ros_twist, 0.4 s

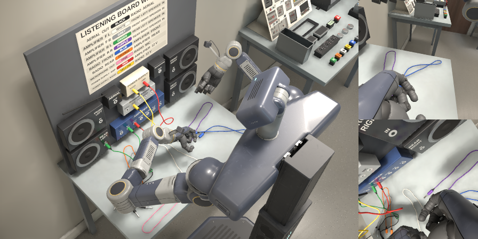R 465 -170 293, -13 94 -31, 44 -22 -87, 12, tips 17 27 107, 17 66 108, 6 43 74, -10 40 66, -21 39 60. L 349 -48 137, -61 -25 -75, -45 89 7, 12, tips 18 -28 107, 17 -67 108, 6 -43 74, -10 -40 66, -22 -39 59. Base. Camera -272 718 1571, 42 -45 -79, -71 -70 2

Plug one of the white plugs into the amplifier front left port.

right_twist: {linear: {x: 0.000, y: -0.001, z: 0.000}, angular: {x: 0.00, y: 0.00, z: 0.00}}
right_gripper: {position: 0.012}
right_thumb: {thumb_x: 0.000, thumb_y: 0.000, thumb_z: 0.000}
right_index: {index_x: 0.000, index_y: 0.000, index_z: 0.000}
right_middle: {middle_x: 0.000, middle_y: 0.000, middle_z: 0.000}
right_ring: {ring_x: 0.000, ring_y: 0.000, ring_z: 0.000}
right_little: {little_x: 0.000, little_y: 0.000, little_z: 0.000}
left_twist: {linear: {x: 0.001, y: -0.070, z: -0.158}, angular: {x: 0.01, y: -0.38, z: -0.47}}
left_gripper: {position: 0.012}
left_thumb: {thumb_x: 0.000, thumb_y: 0.000, thumb_z: 0.000}
left_index: {index_x: 0.000, index_y: 0.000, index_z: 0.000}
left_middle: {middle_x: 0.000, middle_y: 0.000, middle_z: 0.000}
left_ring: {ring_x: 0.000, ring_y: 0.000, ring_z: 0.000}
left_little: {little_x: 0.000, little_y: 0.000, little_z: 0.000}
cmd_vel: {linear: {x: 0.000, y: 0.000}, angular: {z: 0.000}}
